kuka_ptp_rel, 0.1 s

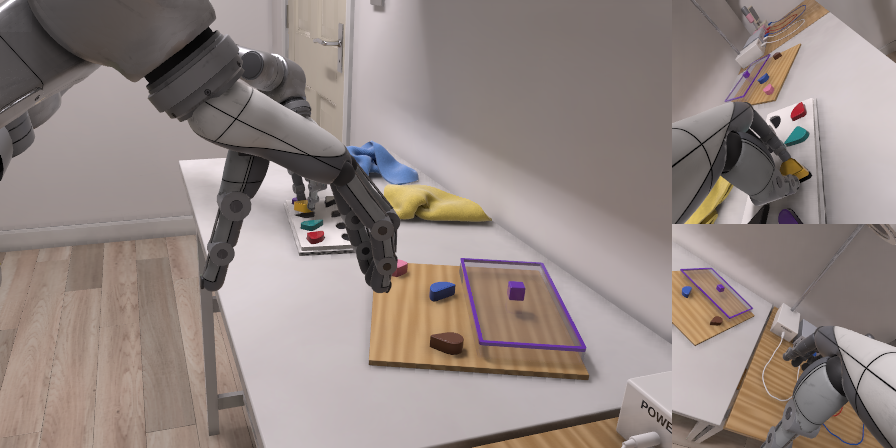R joints 61 92 -23 136 89 -90 63, 503 -328 1023, 0 0 -100, 100 0 0, 104, tips 9 -10 133, 25 112 135, 7 113 135, -11 113 131. L joints 93 91 -93 115 124 -43 -33, 578 328 844, 2 -3 -100, -46 88 -4, 9, tips 16 -32 134, 18 -67 136, 7 -48 68, -11 -46 60. Torso joints 507. Base. Camera 469 -774 1235, 14 92 -37, 99 -14 2

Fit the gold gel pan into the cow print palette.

L: PTP_REL {A1 -0.37, A2 -0.03, A3 -0.06, A4 0.09, A5 -0.09, A6 0.58, A7 0.08}
L: GRIP(0.0)
